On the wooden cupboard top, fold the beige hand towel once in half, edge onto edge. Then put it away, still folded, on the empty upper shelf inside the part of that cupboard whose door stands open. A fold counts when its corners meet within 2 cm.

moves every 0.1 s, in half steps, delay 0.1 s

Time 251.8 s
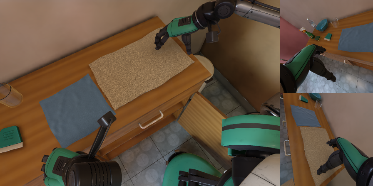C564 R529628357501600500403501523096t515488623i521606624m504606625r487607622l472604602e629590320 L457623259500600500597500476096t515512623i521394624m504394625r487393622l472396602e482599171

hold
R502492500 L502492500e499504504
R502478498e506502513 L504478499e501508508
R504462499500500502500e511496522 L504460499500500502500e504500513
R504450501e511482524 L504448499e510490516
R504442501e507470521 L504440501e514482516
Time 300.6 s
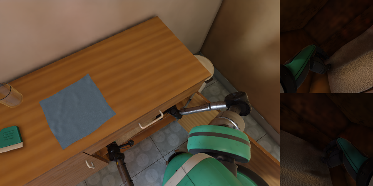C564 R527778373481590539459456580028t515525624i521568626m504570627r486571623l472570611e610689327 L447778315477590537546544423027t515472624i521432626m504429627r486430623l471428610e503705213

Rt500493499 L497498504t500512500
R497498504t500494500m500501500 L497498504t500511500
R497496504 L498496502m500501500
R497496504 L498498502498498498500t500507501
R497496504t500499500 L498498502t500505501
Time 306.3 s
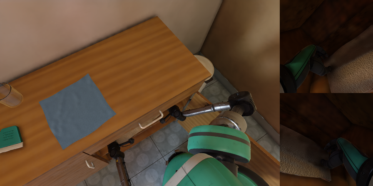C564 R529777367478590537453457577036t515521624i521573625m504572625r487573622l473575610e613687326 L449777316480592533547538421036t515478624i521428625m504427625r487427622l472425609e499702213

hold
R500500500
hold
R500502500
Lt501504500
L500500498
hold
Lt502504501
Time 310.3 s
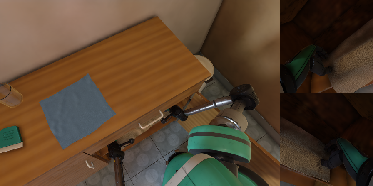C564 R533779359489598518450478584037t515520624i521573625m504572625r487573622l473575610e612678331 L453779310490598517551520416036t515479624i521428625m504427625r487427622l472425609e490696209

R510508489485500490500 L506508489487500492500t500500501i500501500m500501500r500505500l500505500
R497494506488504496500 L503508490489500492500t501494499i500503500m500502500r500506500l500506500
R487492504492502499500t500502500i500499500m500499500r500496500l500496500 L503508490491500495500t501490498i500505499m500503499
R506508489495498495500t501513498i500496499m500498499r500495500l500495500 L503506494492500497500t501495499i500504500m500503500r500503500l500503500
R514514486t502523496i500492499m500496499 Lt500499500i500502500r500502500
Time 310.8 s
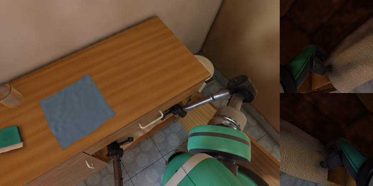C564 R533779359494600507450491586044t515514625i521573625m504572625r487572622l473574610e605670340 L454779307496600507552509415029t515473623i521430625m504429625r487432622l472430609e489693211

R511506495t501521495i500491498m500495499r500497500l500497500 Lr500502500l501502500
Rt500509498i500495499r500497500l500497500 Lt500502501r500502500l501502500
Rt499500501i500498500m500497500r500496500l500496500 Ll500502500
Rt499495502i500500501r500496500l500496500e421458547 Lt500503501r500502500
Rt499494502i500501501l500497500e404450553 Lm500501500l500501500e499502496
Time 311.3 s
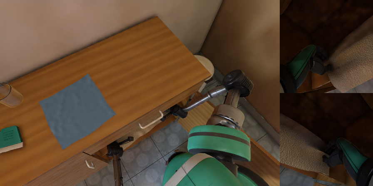C564 R535780357496600506449493586015t516536621i521564624m504568624r487565622l473568610e602668342 L454779307496600506552507415026t515472623i521432625m504430625r487435622l473433609e490693212

Rm500498501r500497500l500497500 Ll500501500
Rt500496501 Lm500501500
hold
R500502500r500499500l500499500
Rt500497501i500501501
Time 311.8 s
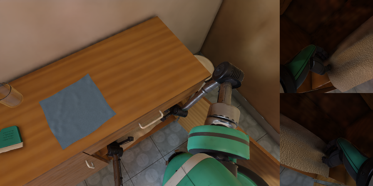C564 R535780357496600506449493586019t515531623i521565625m504566625r487561622l472564610e591662349 L454779307496600506552507415026t515472624i521432625m504431625r487436622l472434609e489693212

Rt500496501
Rl500499500
R500504500t500497501r500499500 L500506498
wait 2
Rm500498500l500499500
hold
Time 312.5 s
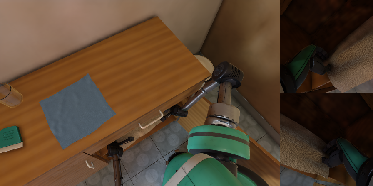C564 R535780357496600506449493586020t515530623i521565625m504565626r487560622l472561610e590662349 L454779307496600506552507415026t515472624i521432625m504431625r487436622l472434609e489693212

Ri500499500 L500506498
Rr500499500
Rt500501500i500498500m500498499 Lt500499500i500501500m500502500
Rt501511497i500493498m500495498 Lt501489498i500507499m500504499
Rt502522493i500488496m500492497 L500508498t502478493i499512497m500507498
Rt503528489i499485495m500490497l500499500 Lt503471489i499516495m500510497r500501500l500501500
Ri499487495r500499500 L500504498i499513496m500509498r500503500l500503500
R502502500t503521491m501493498r500498500l500498500 Li500512496m500507498r500503500l500504500
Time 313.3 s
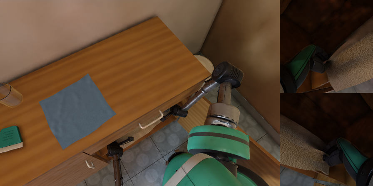C564 R535781356496600506449493586005t515540621i521559624m504560624r487559622l472561610e590662349 L454780307496600506552507415004t516457619i520439623m504436624r487437622l472435609e490693212

Rt503521490i499486495r500497500l500497500 Lt502485493m501507498r500503500
Rt503521490i499485495m501492497r500497500 Lt502484493i500513496m501507498r500503500l500503500
Rt503521490r500497500l500498500
Ri500484494m500492497l500498500 Lt502483492i499514495m500507498r500502500l500502500
Rt503523489i500484494m500492497r500497500 L503504496500500500500i499515495m500508498r500502500l501502500
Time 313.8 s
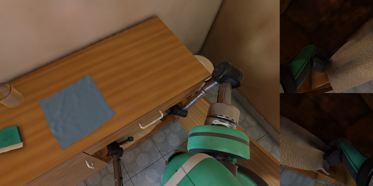C564 R535780356496600506449493585003t515541622i520559624m504558624r487556622l472557610e590662349 L454780307496600506552507415001t516456620i521440624m504439624r487442622l472440609e489693212

R505500497504500501500 L503500494504500503500
R509494493509500505500t503523489m500491497e504504499 L505496491509500505500t503482492
R514486488517500508500i499483494l500499500e511508495 L508490485515502510500t503481491i500516494m500508497r500502500l500502500e482526443
R514478484522500513500t503524489r501498499e515512494 L510482483521502511500m500509497e492540430
R512478486520500513500i499482493m501491496l500498500e511510493 L508482485519500511500t503480491i500517494e500538439
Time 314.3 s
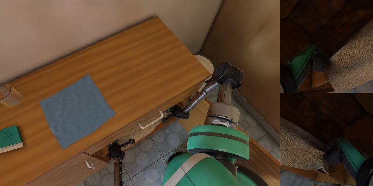C564 R536780356494599511449487585002t515541622i521559625m504558625r487555622l472556610e591662348 L455779306493599510551512415001t516456620i520440625m504440625r488444622l473442609e486695205

R509486491513500508500t504525488r500497499e506508497 L505488491513500508500r500501500l500501500e506530460
R505496497i500481493m501490496e502506498 L503494496507500505500t503480490m501509496r500501500l500501500e505518478
Rl501499500 L500498498t503479489i500518493m501510496r500502500l500502500
Rt504525488
Rt503526487i499481492m500489495r501497500l500498500
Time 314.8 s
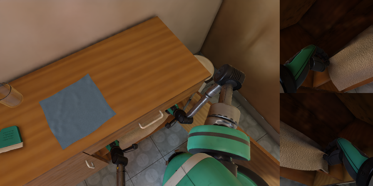C564 R538776354487596523450474583002t515541622i520559626m504557625r487553622l472554610e593664347 L456776304486597522550526417000t516455621i520440625m504440625r488446622l473444609e487701196

Li499519493
Rt503527487
R502498500e531510484 Lt502478489m500511496
Ri498480492e564522464 Lr500501500l500501500
Rr500498499e578532450 Li499519492m501511495
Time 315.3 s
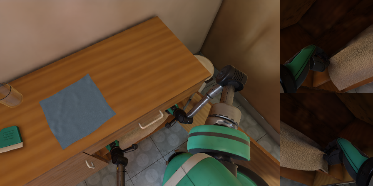C564 R538776354487597523450474583001t516541623i521558626m503556625r488552623l472552610e595665346 L456776304486597522550526417000t516456621i521441626m504441626r488447622l472445609e487702196

R500498500502500502500i500480492e572536446 Lt503477488l500501500
Re564534444 Lm501511495r500501500
Re559536440
Rm502490496l500499500e556538433
Rt503528486e548542430
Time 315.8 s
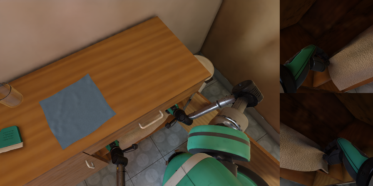C564 R538776354487596523450473582001t516541623i522558626m503555625r487551622l472552610e613673332 L456776304486597522550526417000t516456621i520441626m504441626r488449622l472446609e487702196

Re540540431
Ri498480491r500498500e537540426
Rm500490495e528538429
Re517526452
hold
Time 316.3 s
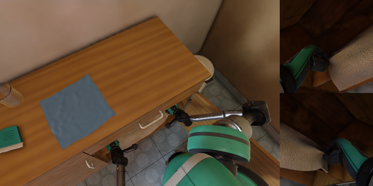C564 R538776354486596523450473582001t517541623i523557626m504555626r487550622l472551610e624684314 L456776304486597522550526417000t516456621i520441626m504441626r488449622l472446609e487702196

hold
hold
hold
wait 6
R502492498504500503500 L503490496504500501500
R505480495509498505500 L505480495509500505500
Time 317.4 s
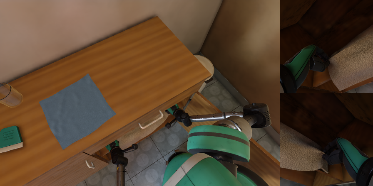C564 R538776354486596523450473582000t517541623i523557626m504555626r487549622l472551610e625685312 L456776304486597522550526417000t516456621i520441626m504441626r488449622l472446609e487702196

R508466487517498510500 L508468489517500508500
R510454483522496513500 L510456483523502511500
R513450482524494515500 L511448481524502514500
R512450484524494517500 L510450483524502515500i500520492
R508462487518496515500 L508462487520500513500
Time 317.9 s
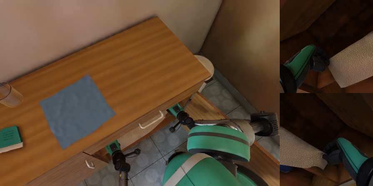C564 R540767351477590537451457576000t517541623i523558626m504555626r487549622l472551610e630683300 L457766301479591536546542422000t516456621i520441626m504441626r488449622l472446609e488708184

R503474490513498510500e507500465 L505474491513500508500
L503488496508500503500
hold
L500500500
R500498500
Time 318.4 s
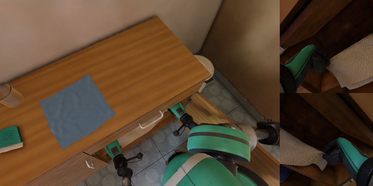C564 R541761349470584545453446570000t517541623i523558626m504555626r487549622l472551610e632682292 L458761299474585546543553427000t517456621i523441626m504441626r488449622l472446609e493712177

hold
hold
hold
hold
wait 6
R505498495502498500500 L505498493
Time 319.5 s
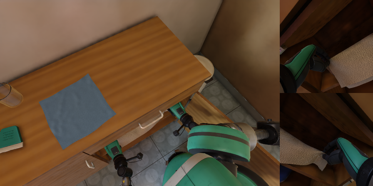C564 R541761349470584545453446570000t517541623i523558626m504555626r487549622l472551610e632682292 L458760299474585546543553427000t517456621i523441626m504441626r488449622l472446609e493712177

R510498485 L510498485500502500500
R518496472504494503500 L518498472502502502500e500500468
R526496461504492503500 L524496461502504502500e504502454
R533496450506490503500 L531496450504504503500e512506441
R536496442505488505500 L534496442504504501500e517506434
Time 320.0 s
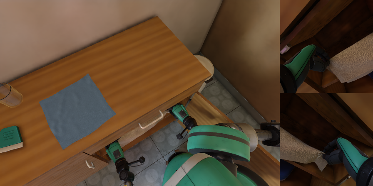C564 R544760344467583545451444567000t517541623i523558626m504555626r487549622l472551610e634678290 L462760294473584547541554427000t517456621i523441626m504441626r488449622l472446609e493713171

R539498439505488505500 L537498439502504500500
R539498439503488505500 L537496439502504502500
R537500441504488503500 L537498439502504502500
R536500442504488503500 L537500441502504500500
R534500448502490502500 L534500446502504500500
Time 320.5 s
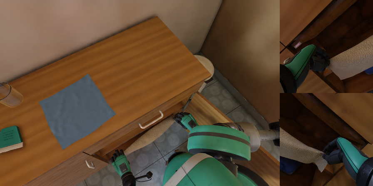C564 R554759328460580545446440559000t517542623i523558626m504555626r487549622l472551610e637668288 L471759278474583550538556427000t517456621i523441626m504441626r488449622l472446609e499714153

R528500456502492502500 L526500455
R521502467502494502500 L519500468502502500500
R513502480 L513500480
R505500491500498500500e499496510 L506500489
Re499498510
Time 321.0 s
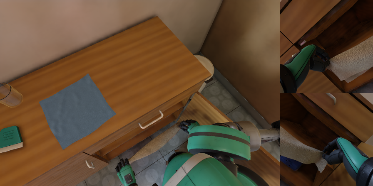C564 R560759318456578544444438555000t517542623i523558626m504555626r487549622l472551610e637665289 L478759268475582552536558427000t517456621i523441626m504441626r488449622l472446609e505713143

L500500500
hold
hold
hold
hold
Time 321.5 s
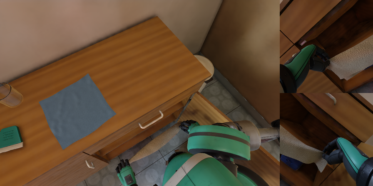C564 R560759317456578543443438554000t517542623i523558626m504555626r487549622l472551610e637664290 L478759267475582552536558427000t517456621i523441626m504441626r488449622l472446609e505713142

hold
hold
hold
hold
hold
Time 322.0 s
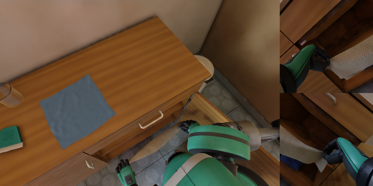C564 R560759317456579543443438554000t517542623i523558626m504555626r487549622l472551610e637664290 L478759267475582552536558427000t517456621i523441626m504441626r488449622l472446609e505713142

hold
hold
hold
hold
hold
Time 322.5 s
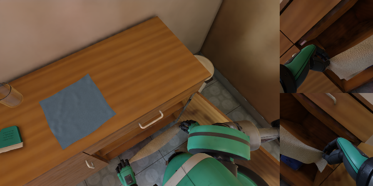C564 R560759317456579543443438554000t517542623i523558626m504555626r487549622l472551610e637664290 L478759267475582552536558427000t517456621i523441626m504441626r488449622l472446609e505713142

R500498500 L500496500
R500490500500500502500e506494485 L500488500e508492501
R498478500e512486471 L498476500500500502500e526484502
R500466500e517478466 L498462502e538474505
R500458500e519472466 L500454500e540464506
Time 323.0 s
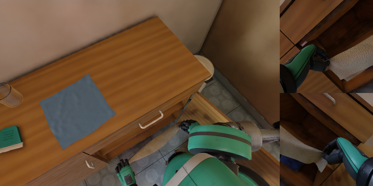C564 R560757317455578543444438554000t517542623i523558626m504555626r487549622l472551610e638663287 L477756268474582552536558427000t517456621i523441626m504441626r488449622l472446609e507712142

R500450500e519464466 L500448500e536456505
R500444500500500502500e519460466 L500444500500500502500e530452504
R500450500e518466472 L500450500e525452506
R500456500e515470476 L500456500e523452507
R500460500e515472478 L500460500e523452507
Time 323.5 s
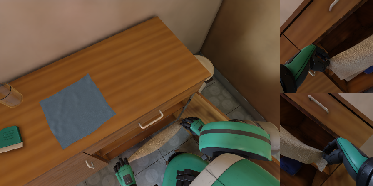C564 R560744317454578543445437554000t517542623i523558626m504555626r487549622l472551610e643654278 L477743268473581552535558426000t517456621i523441626m504441626r488449622l472446609e515700144

R502458500e513470478 L502458500e521450507
R502456500e513468478 L500456498e519450507
R502458500e513470480 L500458498e519452507
R500458500e511470481 L500458500e517452506
R500458500e511472481 L500462500e517452508
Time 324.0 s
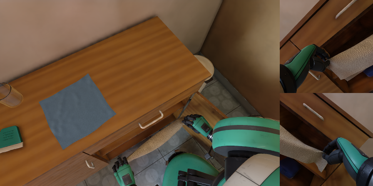C564 R560734317454578543445437554000t517542623i523558626m504555626r487549622l472551610e647646273 L477733268473581552535558427000t517456621i523441626m504441626r488449622l472446609e521687145

R500458500e511470481 L500460500e515450508
R500458500e509470481 L502458500e515450508
R502458498e509468479 L502458500500500498500e515450508
R502456500500500498500e509466479 L500458498e513450506
R502456500e507466479 L502458498e511450506
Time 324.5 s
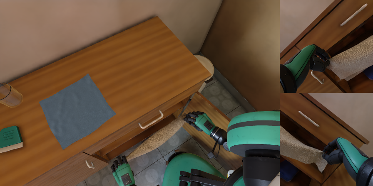C564 R560722317454578543445437554000t517542623i523558626m504555626r487549622l472551610e649638268 L477721268474581552535558427000t517456621i523441626m504441626r488449622l472446609e524674148

R500458500e507468479 L502460500e511452508
R502460498e505470478 L502460500e511454508
R502458500e505470478 L500462498e511454506
R502462500e503470478 L500464500e511454508
R502470498500500498500e499476482 L500472500500500498500e514456512
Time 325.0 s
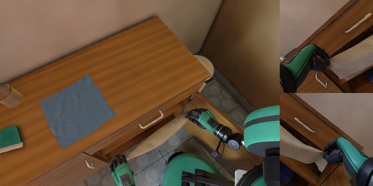C564 R560711317455578543444437554000t517542623i523558626m504555626r487549622l472551610e651630262 L478710268474581552535558427000t517456621i523441626m504441626r488449622l472446609e528662149

R502482498e497484481 L502484500e513470510
Re496494485 Le505488505
L502502500498500500500
L498498500
hold
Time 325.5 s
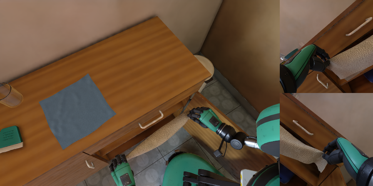C564 R560707317456578543443438554000t517542623i523558626m504555626r487549622l472551610e650626258 L478707268475582552536557426000t517456621i523441626m504441626r488449622l472446609e530655151

hold
hold
R500498500
hold
hold
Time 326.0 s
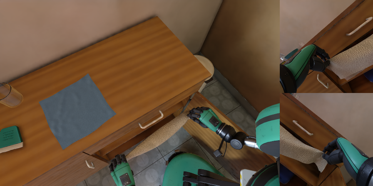C564 R560707317456578543443438554000t517542623i523558626m504555626r487549622l472551610e650626258 L478707267475582551536557426000t517456621i523441626m504441626r488449622l472446609e529655151

hold
hold
hold
hold
hold
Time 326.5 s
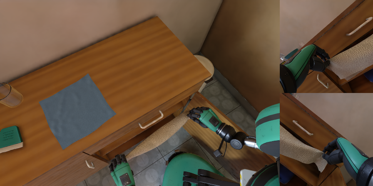C564 R560707317456578543443438554000t517542623i523558626m504555626r487549622l472551610e650626258 L478707267475582551536557426000t517456621i523441626m504441626r488449622l472446609e529655151

hold
hold
hold
Re509496525
Re514494557
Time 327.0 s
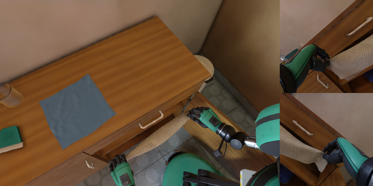C564 R560707317456578543444438554000t517542623i523558626m504555626r487549622l472551610e650626258 L478707267475582551536557426000t517456621i523441626m504441626r488449622l472446609e529655151

Re516490571
Re514488575
Re506492584
Re503488591
R498500500e495490592
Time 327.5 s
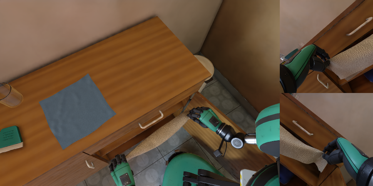C564 R561707317456578543444438554000t517542623i523558626m504555626r487549622l472551610e654624276 L478707267475582551536557426000t517456621i523441626m504441626r488449622l472446609e529655151

R498498500e487492591
Re479494592
R498500498498500500500e473492593
Re463494592
Re455496589
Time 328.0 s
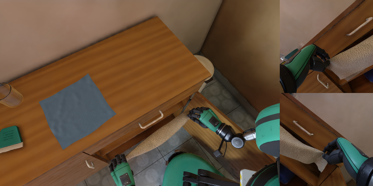C564 R560707317455578543443438554000t517542623i523558626m504555626r487549622l472551610e650622300 L478707267475582551536557426000t517456621i523441626m504441626r488449622l472446609e529655151

Re450498582
Re445500575
R498500498e442502567
Re443500559
Re444500551
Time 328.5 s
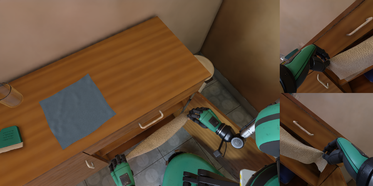C564 R560707317455578543444438554000t517542623i523558626m504555626r487549622l472551610e637621321 L478707267475582551536557426000t517456621i523441626m504441626r488449622l472446609e529655151

R504494501e456494540 L504494501
R508486501500498500500e474486527 L508486501502500500500
R514472502500494500500 L514474502
R522458503502492500500 L520458503502500500500
R529444506502490502500e463444545 L528442504502500500500e507500479
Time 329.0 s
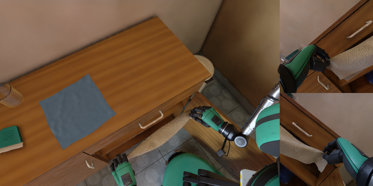C564 R562703318454578542442438553000t517542623i523558626m504555626r487549622l472551610e627618331 L480703268475582552536558427000t517456621i523441626m504441626r488449622l472446609e530655150

R535432509501490504500e444436553 L535430507504500503500e511500477
R537424509501488504500e424434554 L539424510504500503500e507498481
R537420513501488504500e417436545 L538420513e502496488
R536422519503490505500e418438535 L536420517502498500500e499498496
R533422523503490505500e428440524 L531418521504498501500e498500502
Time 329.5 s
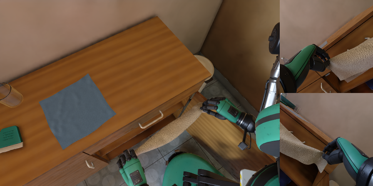C564 R571684320448577538439436546000t518542623i523558626m504555626r487549622l472551610e611601344 L489684270473580554535560428000t517456621i523441626m504441626r488449622l472446609e531654145

R526426528502492502500e435438515 L526420528e487500518
R519430537502494500500e444430508 L519424535500498500500e477498531
R510438544500498498500e447426501 L510426544498498500500
R499444552497500495500e451414491 L501428551496498499500
R490452557495502493500e458406482 L496432556494500497500l500501500
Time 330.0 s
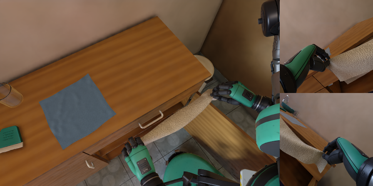C564 R577666329447577535436436543000t518542623i523558626m504555626r487549622l472551610e593584347 L494664279472580554537560429000t517456621i523441626m504441626r488449622l472446609e527654151

R483460560495504493500e467404475 L490436557494498497500
R479470560495506493500e484412469 L486444559496498497500
R477482561495508493500e488428470 L484456558496498497500
R473496561497510494500 L480468556
R467510560499510496500 L476476553498500500500
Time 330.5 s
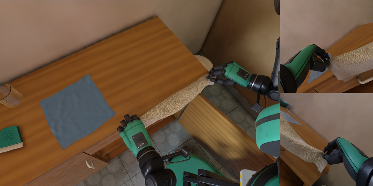C564 R572658344453582533434442548000t518542623i523558626m504555626r487549622l472551610e586560341 L492651293474583550539556427000t517456621i523441626m504441626r488449622l472447609e517649169

R463518559498512498500 L475484551
R461520559498512498500 L475488551498500500500
R464520556499512496500 L477490549
R466518554499512496500 L477492545
R469514550497512495500 L480496542e489478537
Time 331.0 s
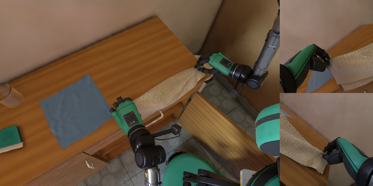C564 R563663361460584536438446557000t518542623i523558626m504555626r487549622l472551610e586556339 L485646308474584548539555426000t517456621i523441626m504441626r488449622l472447609e513644184

R469510546497512495500 L483496538e482470530
R470508544497512495500 L483498536e478464527
R472508544495510495500 L481498534e478460525
R474508541495510495500 L483500532e483464524
R477506535497508495500 L486498528e489470523
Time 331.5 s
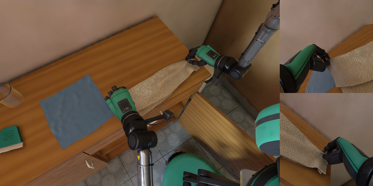C564 R556666373466587536442450564000t517541623i523558626m504555626r487549622l472551610e586555338 L480646317474584548539555426000t517456621i523441626m504441626r488449622l472447609e509635192

R482504528499506496500 L489498521e492478517
R489504519498504498500 L494498513e492482511
R495502509 L497498508e493486505
R497500504500502500500
R500498500 L500498500
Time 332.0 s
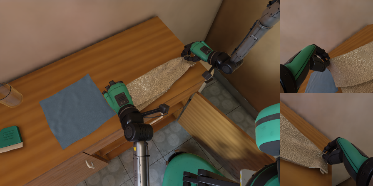C564 R552668379470588536444453568000t517541623i523558626m504555626r487549622l472551610e585555338 L478646323474584548539555426000t517456621i523441626m504441626r488449622l472447609e506629196

hold
hold
hold
L503498496
L507500493e493496493
L512500488e490494486
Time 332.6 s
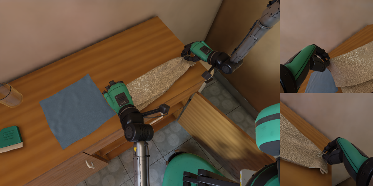C564 R552668379470588536444453569000t517541623i523558626m504555626r487549622l472551610e585555338 L478646322474584549539555426000t517456621i523441626m504441626r488449622l472447609e506629196

L516500484e488496482
L521500483e491498481
L521502481e491498481
L521500481e491496481
L521502481e490498482
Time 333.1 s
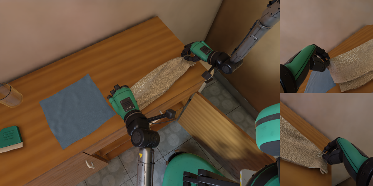C564 R552668379470588536444453569000t517541623i523558626m504555626r487549622l472551610e585555338 L483646318474583549539555426000t517456621i523441626m504441626r488449622l472447609e504628192

L521500481
L519500482
L514502488498500498500
L509502491
hold
